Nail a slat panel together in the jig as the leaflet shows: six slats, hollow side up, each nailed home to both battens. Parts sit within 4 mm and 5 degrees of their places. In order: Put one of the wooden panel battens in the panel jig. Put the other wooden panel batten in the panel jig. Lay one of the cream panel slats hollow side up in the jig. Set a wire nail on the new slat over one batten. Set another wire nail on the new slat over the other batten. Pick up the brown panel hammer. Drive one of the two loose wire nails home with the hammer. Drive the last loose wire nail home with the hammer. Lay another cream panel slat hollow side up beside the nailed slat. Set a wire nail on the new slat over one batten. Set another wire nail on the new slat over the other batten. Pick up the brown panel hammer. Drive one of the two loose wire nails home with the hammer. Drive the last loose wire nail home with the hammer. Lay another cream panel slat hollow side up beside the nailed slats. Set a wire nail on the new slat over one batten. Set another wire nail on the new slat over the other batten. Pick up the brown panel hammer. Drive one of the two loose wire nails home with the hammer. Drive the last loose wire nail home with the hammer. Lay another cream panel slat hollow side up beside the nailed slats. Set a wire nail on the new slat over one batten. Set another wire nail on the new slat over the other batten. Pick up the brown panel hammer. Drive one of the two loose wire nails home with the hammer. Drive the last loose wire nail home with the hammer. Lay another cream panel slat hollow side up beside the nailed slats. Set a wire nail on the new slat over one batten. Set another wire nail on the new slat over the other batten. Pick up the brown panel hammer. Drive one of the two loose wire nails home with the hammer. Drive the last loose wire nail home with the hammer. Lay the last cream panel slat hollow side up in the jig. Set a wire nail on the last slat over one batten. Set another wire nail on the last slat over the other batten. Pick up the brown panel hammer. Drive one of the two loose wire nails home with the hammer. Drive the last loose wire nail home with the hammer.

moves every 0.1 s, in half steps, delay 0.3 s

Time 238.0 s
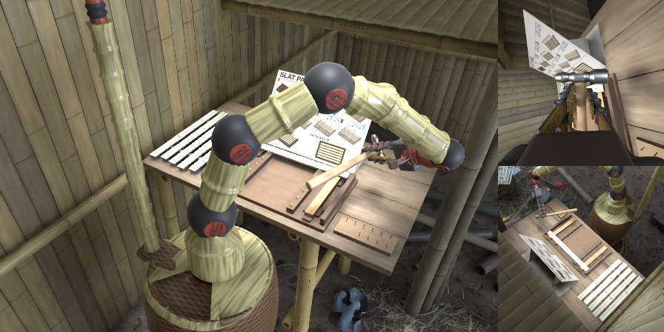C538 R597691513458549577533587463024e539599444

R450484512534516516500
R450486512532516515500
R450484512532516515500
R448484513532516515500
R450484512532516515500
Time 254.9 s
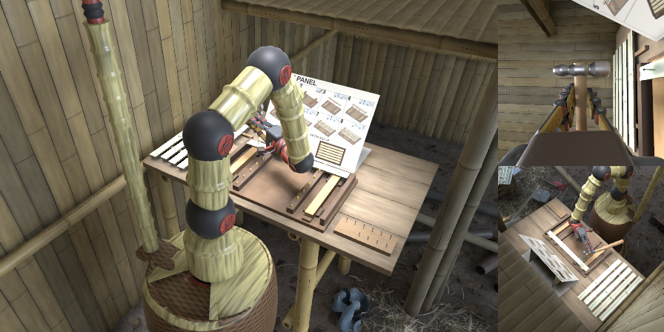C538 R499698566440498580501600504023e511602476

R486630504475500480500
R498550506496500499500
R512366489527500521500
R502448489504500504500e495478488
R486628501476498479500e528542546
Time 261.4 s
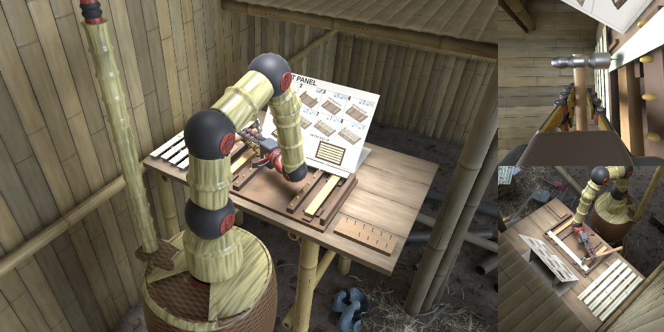C538 R495707564440504580505600499022e512607480

hold
hold
Re511500515
R498492493
R498492493503500500500
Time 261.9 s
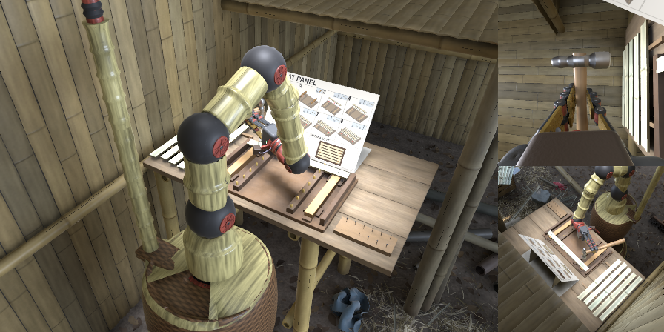C538 R496684562441485579493599514022e508600473

hold
hold
hold
R518494486499500499500
R538494472496500496500
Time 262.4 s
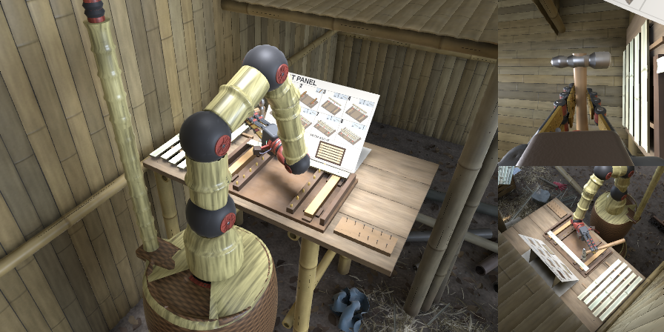C538 R496684563441484579493599514022e509600474

R564494455493500493500
R580496445490500494500
R591498439488500492500
R592498438488500492500
R593498440488500492500
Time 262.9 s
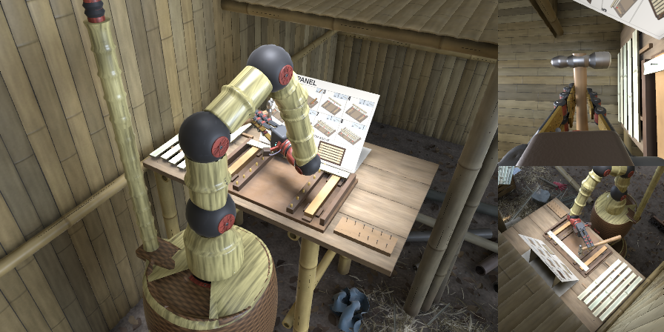C538 R504684558440489579495599510022e511599469

R594498442490500491500
R594500445488500489500
R596500446487500491500
R597504450482498487500
R599506454478496480500
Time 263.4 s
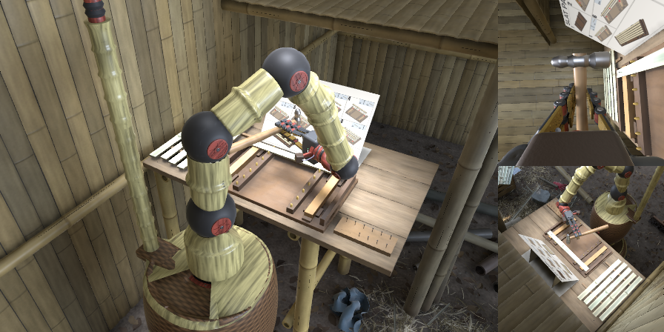C538 R528685542440502580502600499022e519596458

R599508457476496476500
R601508458476496476500
R601510461476496476500
R604510464476494476500
R604510464476494476500
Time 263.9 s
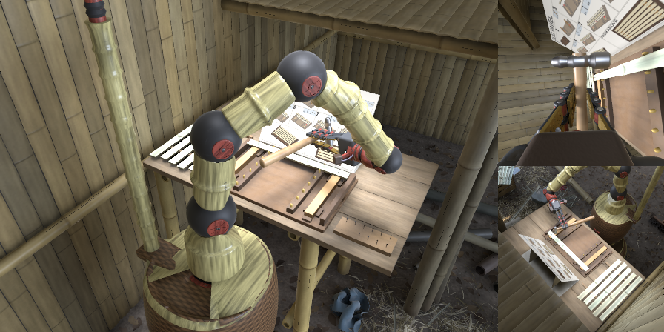C538 R557688528440527575518596480022e527596452

R604510464476496476500
R603508462474496475500
R603508462474496475500
R604510467474496475500
R603516471476496476500
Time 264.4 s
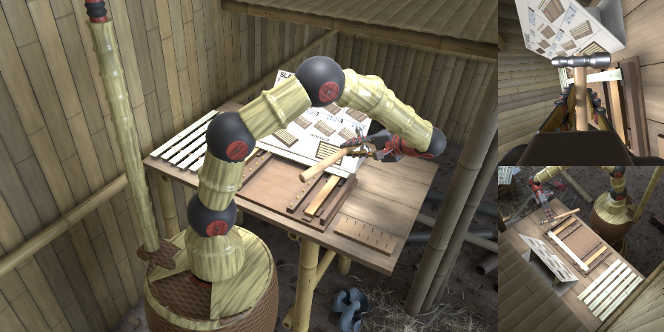C538 R585691518444554563537584460022e536598450

R598520480474494475500
R589526490474494472500
R575526502475492470500
R563524507478490470500
R558528513478488467500
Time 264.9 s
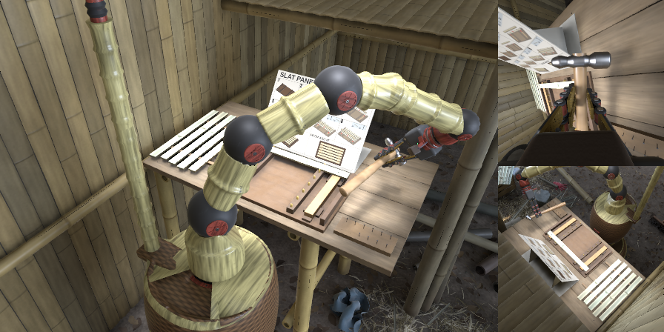C538 R612697510455578544555563445022e547604453

R556530518478488467500
R555532522478488470500
R554534524478490470500
R553536525480490469500
R551534524480488469500
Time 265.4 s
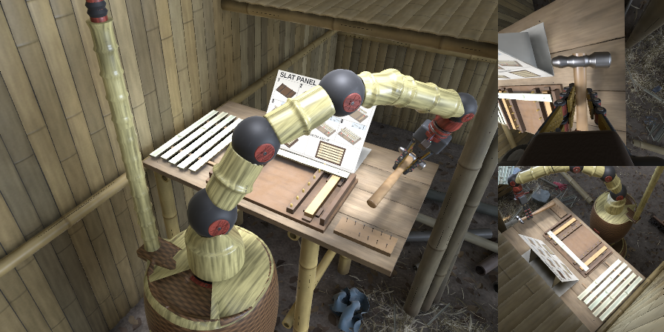C538 R629706513474594523573534441022e551610461

R545542521481488473500
R539550519484492475500
R522560511492496485500
R506558505498498493500
R499542501
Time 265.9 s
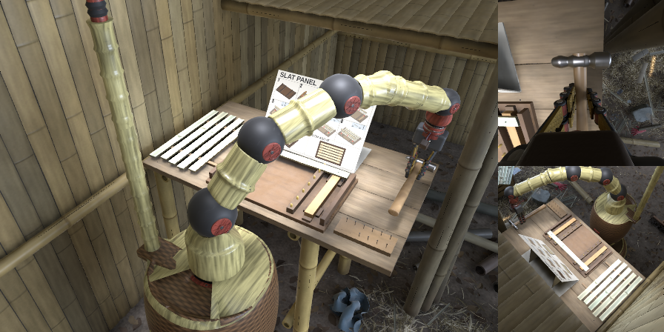C538 R642718519495600503583505445022e554618471

R497524500
R497508500
hold
hold
hold
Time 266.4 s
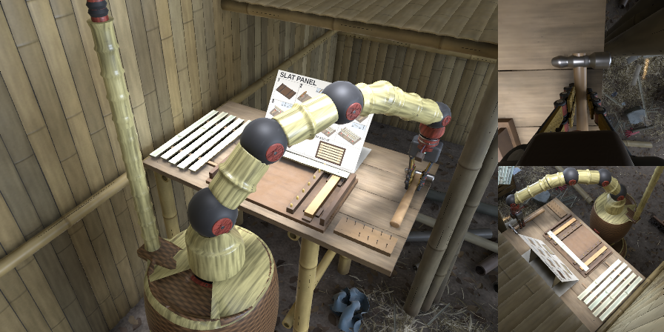C538 R644730520500600500584500446022e556624475

hold
hold
R496492502
hold
R496492502
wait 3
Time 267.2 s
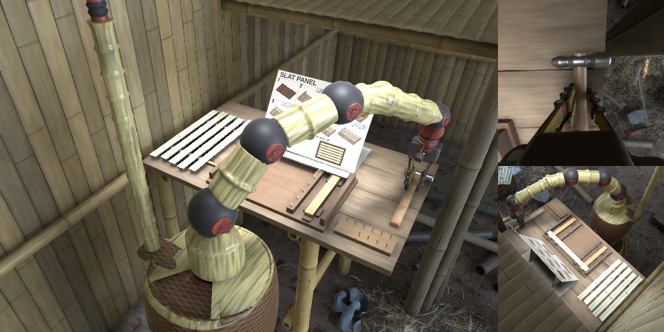C538 R644731520500600500584500446022e556624475

R497496500499500499520
hold
hold
hold
hold
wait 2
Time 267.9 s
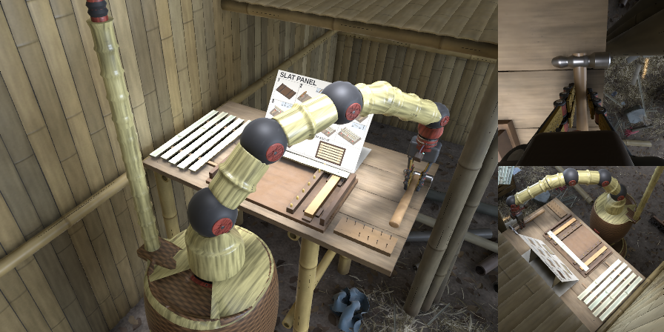C538 R644731520500600499584499446025e556624475

hold
hold
hold
R497480497
R497464500
R506444511
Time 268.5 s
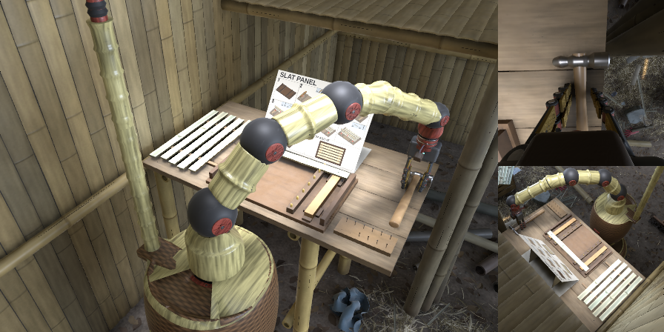C538 R644731520500600500584499446042e556624475

R513440522500504500500
R516450527
R511470523
R505484512500502500500
hold
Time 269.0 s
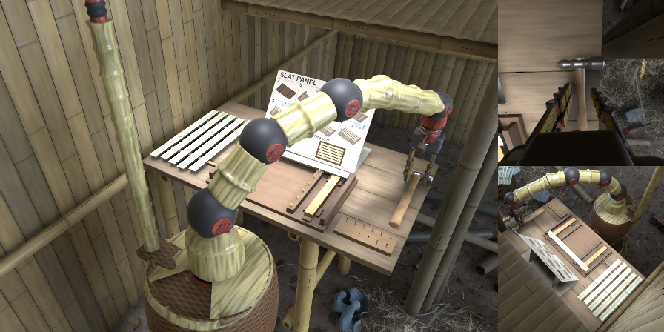C538 R646721523501600500584499445042e555623476

hold
hold
hold
hold
hold
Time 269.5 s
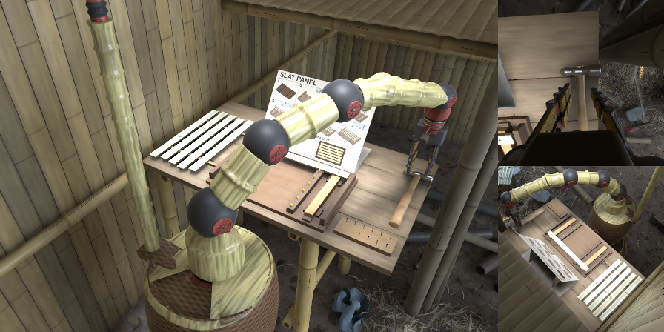C538 R648717526500600500583499444042e556624477

hold
R501512501
R504530501
R504544501
R503540500
R499536499
R496528499
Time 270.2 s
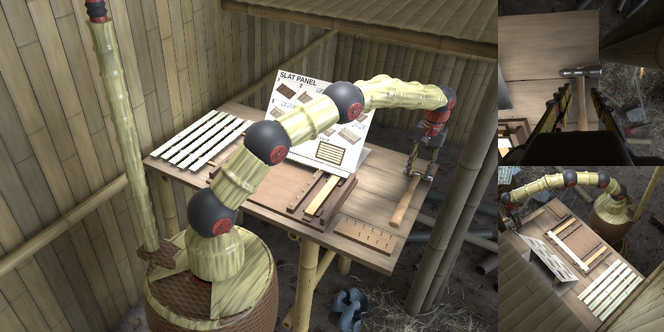C538 R648721526500600500583500444042e558627478

R496516499
hold
hold
R497496500500498500460
R497496500500498500460
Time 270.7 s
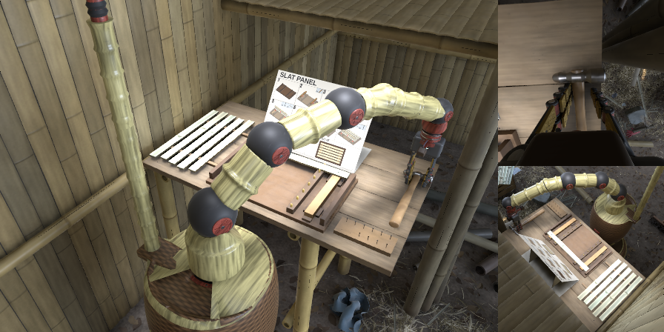C538 R649730526500600500583500444042e559631479

R497496500500500500460
hold
R497496497500500500461
hold
hold
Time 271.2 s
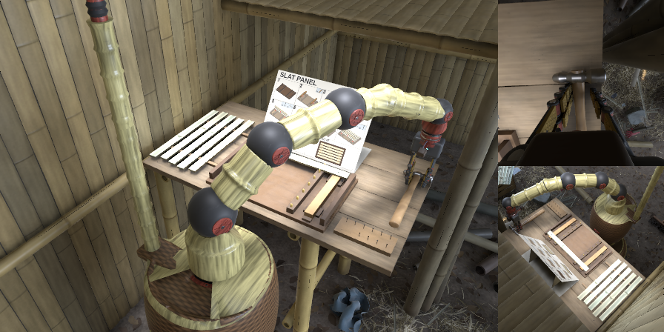C538 R649730526500600500583500444036e559631479

hold
hold
hold
R497496500
hold
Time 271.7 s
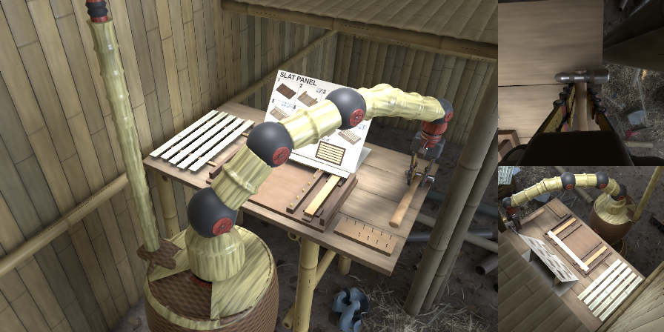C538 R649730526500600500583500444024e559631479

hold
R497476500
R496452499
R487422494504502501500
R474406487507504507500
R459416477515506516500
R446436471520508523500
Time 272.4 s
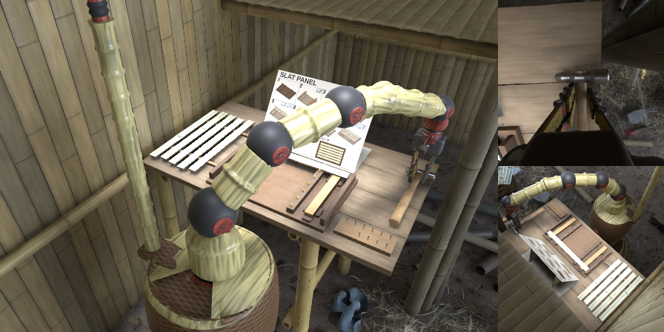C538 R649726526500600500583500444024e559629478

R437452466523510528500
R434452466522510530500
R433454465522510530500
R433454465523510528500
R431454469525510530500
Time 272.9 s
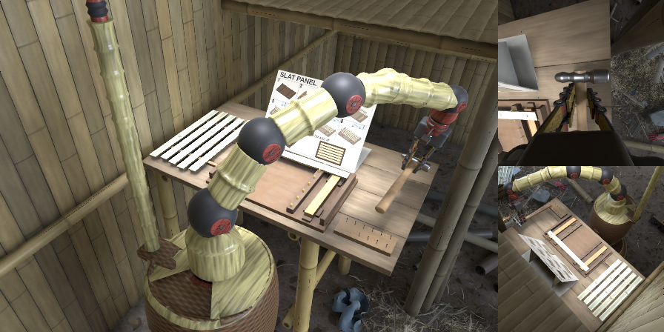C538 R636709519483597516577523440024e554616469

R429456475523510531500
R425460485523508528500
R420462494524508527500
R407466506526506528500
R398468519527506527500
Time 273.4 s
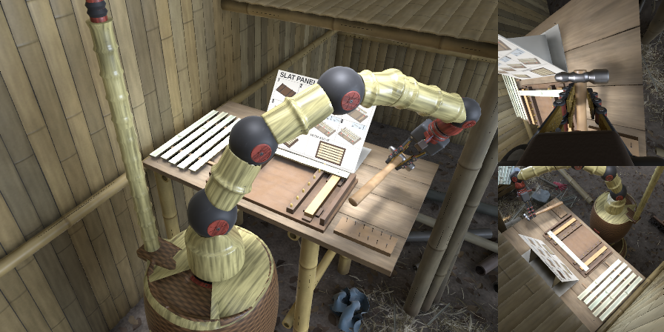C538 R619699512463585538561553442024e549607457

R394472532526506525500
R393474539527504524500
R394478542527504524500
R396480542525504522500
R396480542525504522500
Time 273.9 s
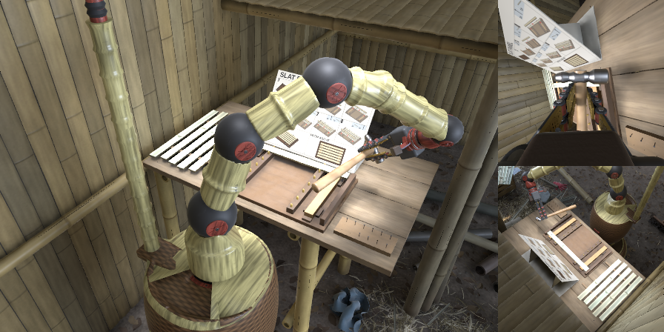C538 R594692516449563558543577454024e540599451

R396478542527504524500
R396478542527504524500
R396480542525504522500
R397482545525504522500
R398482546525504522500
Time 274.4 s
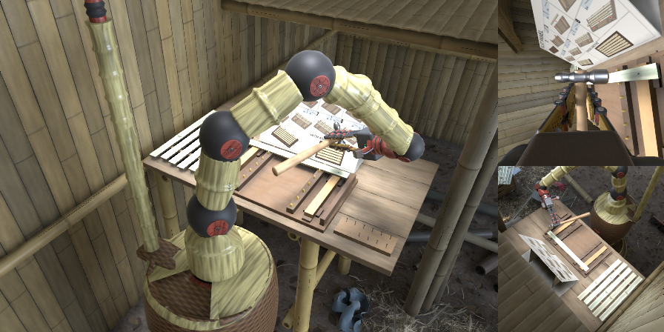C538 R567688528442537573525593473024e531595452

R400484547524504521500
R401486549521502519500
R401488552519500514500
R403490556519498512500
R404492557518498510500
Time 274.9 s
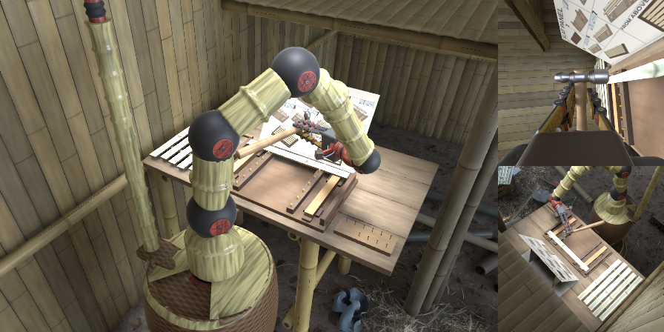C538 R541684540441509580506600493024e524595456

R406494558516500512500
R407492557516500512500
R413494554516500512500
R432494541513498509500
R453496526509498505500
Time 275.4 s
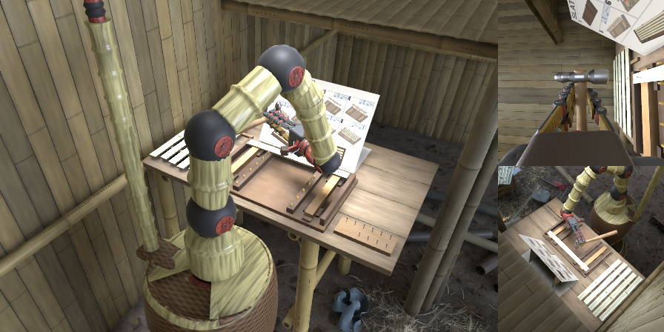C538 R516683556441490580496600509024e517598466

R478496510
R492494501
R498494496501500501500
hold
hold
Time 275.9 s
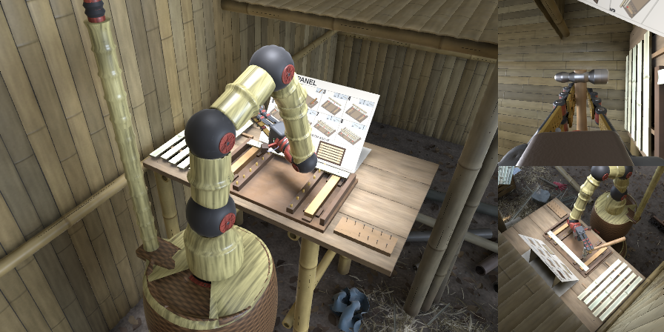C538 R503682564441481579491598517024e512601476

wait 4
R503496497
hold
hold
hold
R503498497
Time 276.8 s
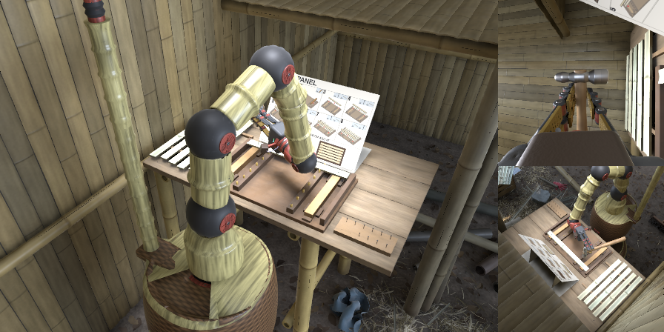C538 R503682564441481579491598517024e513601476

R504524501497500497500
R495636517475502483500
R487712526459502471500
R496554504488502495500
R510358480524500518500
R501448487503500503500
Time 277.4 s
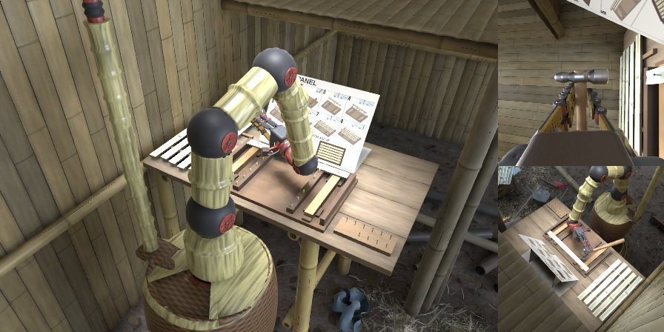C538 R503694566440489580496599510024e515605479

R485628508475500480500
R498548506496500499500
R515364486527500521500
R502446489505500504500
R483626504476498482500
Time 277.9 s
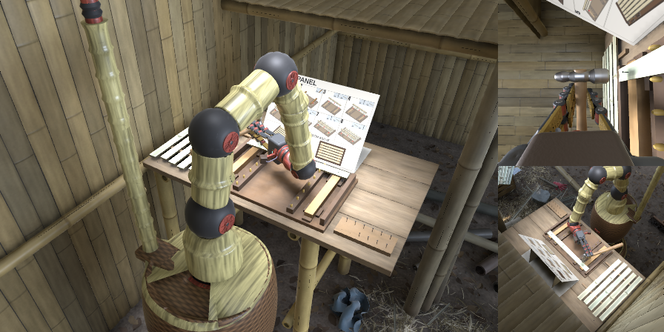C538 R501707566441500580503600502023e517610482

R496546504496500499500
R513366488525500520500
R502448489503500503500
R483626504475498480500
R496546504496500499500
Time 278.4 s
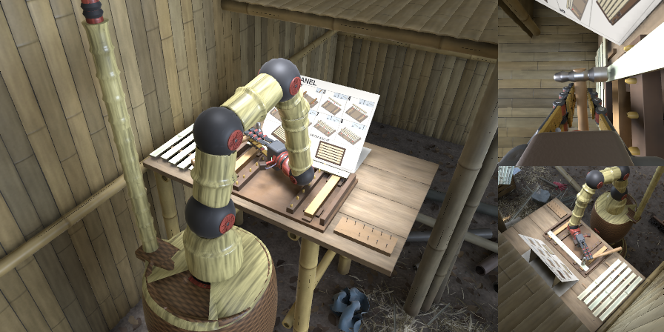C538 R502707567441496580500600505024e518612483

R513364488527500521500
R502446489503500503500
R483624504475500480500
R495546503496500499500
R513364485527500521500
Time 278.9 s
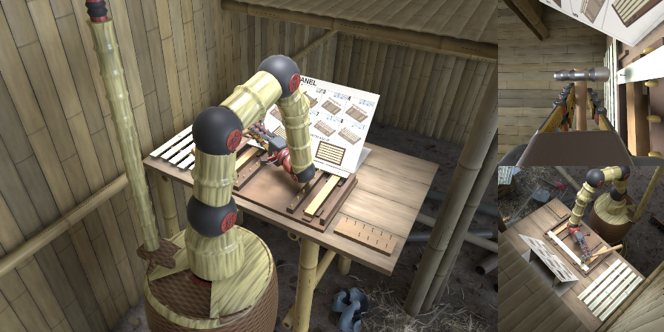C538 R503696567441490580495599509023e515607479

R504448490503500503500
R485624505476500479500
R495546503496500499500
R513364485527500521500
R504448490503500503500
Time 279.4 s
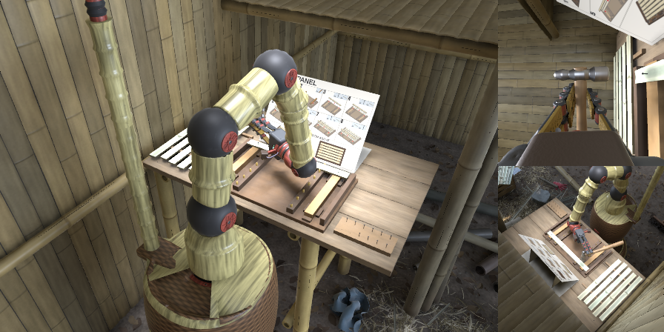C538 R502695565441493580498600508023e514605478

R485628505476498479500
R496548504496500499500
R512366487525500520500
R502448489503500503500
R483626504476498479500
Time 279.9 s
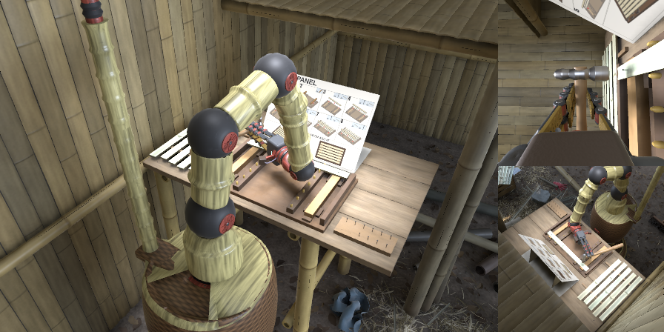C538 R500707566440500580502600502023e517610482

R496546504496500499500
R513364488525500520500
R504448490503500503500
R483626504475500480500
R495546503496500499500
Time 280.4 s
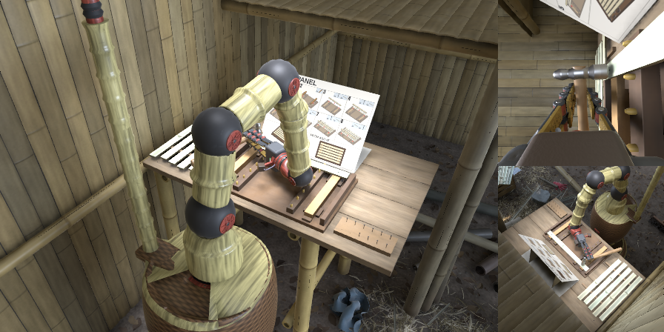C538 R500708566441496580500600505024e517612483

R513364485525500520500
R504446490503500503500
R485624505475500480500
R496546504496500499500
R515344484531500522500
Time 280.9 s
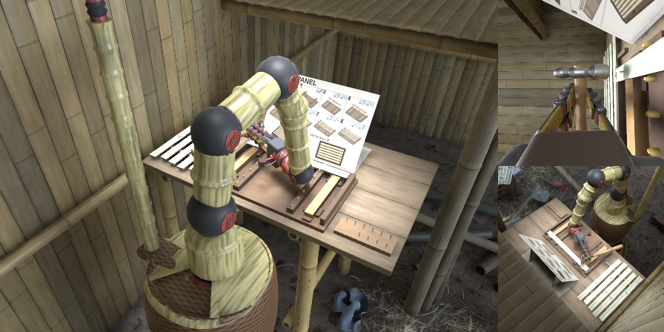C538 R502697566441490580495599509023e514607478

R514314472530500521500
R500412476
R501486496
R506500505503498503500
hold
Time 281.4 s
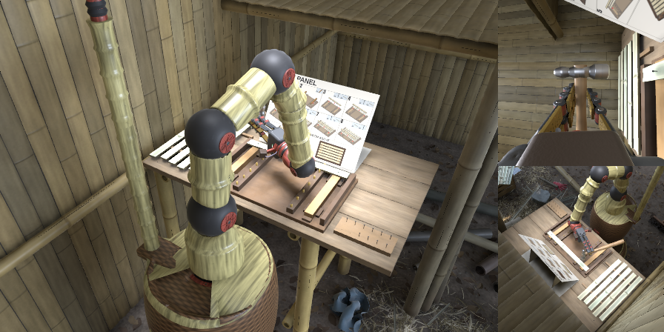C538 R502689564442485580493599514023e512602475

hold
hold
hold
R496496504499500499500
R494516513491500492500
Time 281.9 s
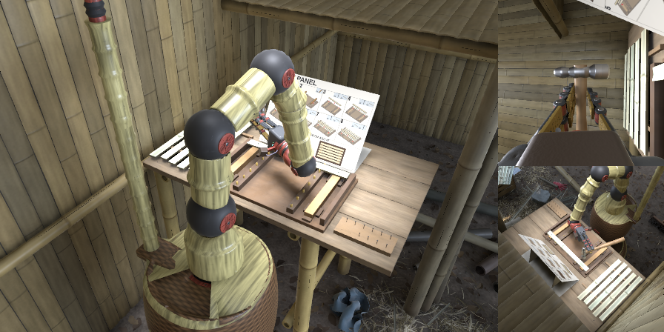C538 R502685563441480579490598517023e512604475

R487628523470502476500
R486708525458502469500
R497554503491502495500
R509358481524500518500
R501450487503500505500
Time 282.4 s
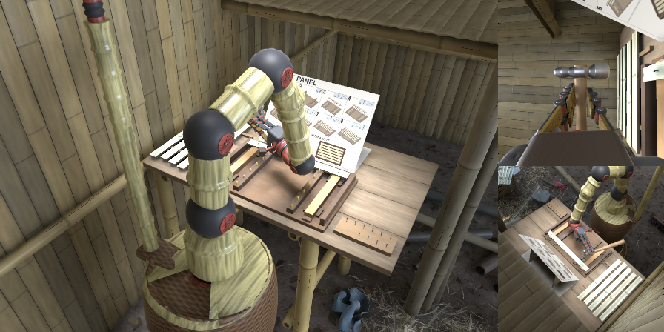C538 R500695566440493580499600508023e513605477

R488628505475498480500
R498546506496500499500
R512362487527500521500
R502448489504500504500
R486626501476500479500
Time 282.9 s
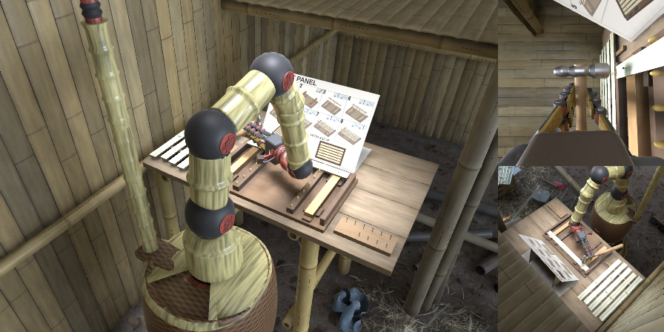C538 R499702565440500580503600502023e515609481

R497546503496500499500
R512362487527500521500
R504448490503500503500
R485626502475500480500
R496548504496500499500
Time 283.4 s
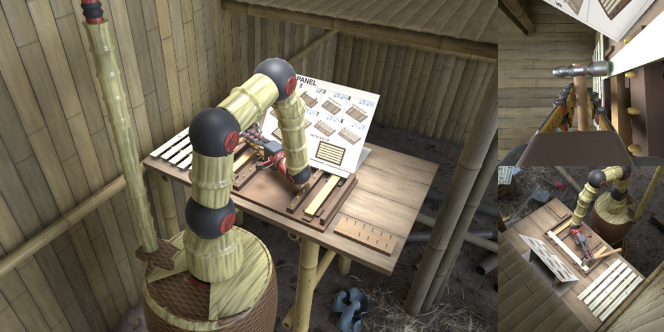C538 R499709567440500580502600502023e515611482

R512364489527500521500
R504448490503500503500
R486628501476500479500
R497548503496500499500
R512364489527500521500
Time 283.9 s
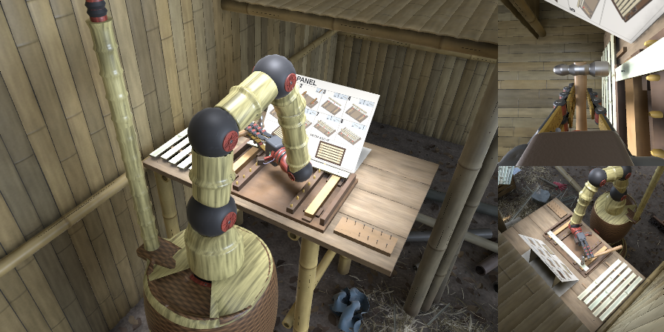C538 R500697567441493581497600507023e512606478

R502446491503500503500
R485628502476498479500
R497548503496500499500
R513364488525500520500
R504446490503500503500
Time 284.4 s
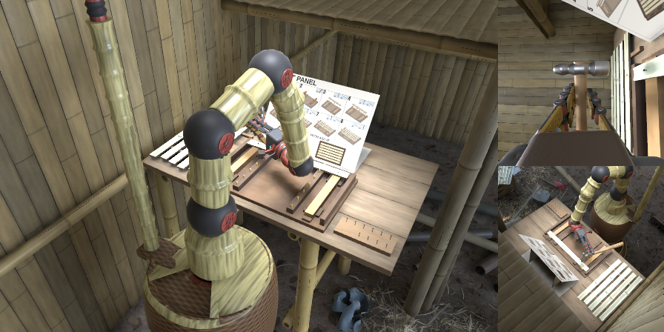C538 R499697565441496580500600505023e512604476

R485626502476500479500
R496548504496500499500
R511364488525500520500
R504446490503500503500
R486626501476500479500
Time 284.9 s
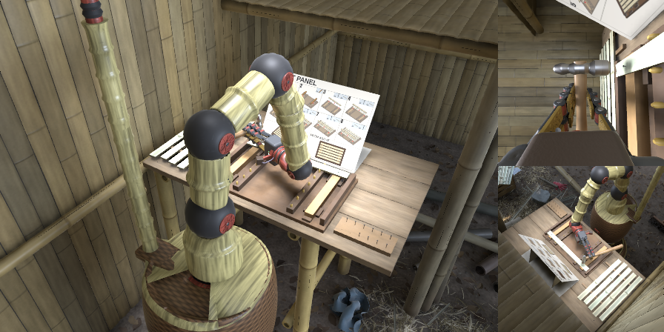C538 R498709566441503580505600500023e514610481

R496548504496500499500
R512366489527500521500
R504448490503500503500
R486626501476498479500
R496546504496500499500
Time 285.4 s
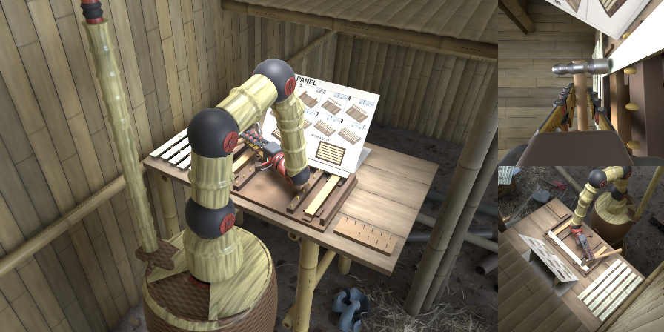C538 R498709566441500581502600502023e514611481

R512364489527500521500
R504448490503500503500
R486626501476500479500
R495548503496500499500
R512344487530500524500
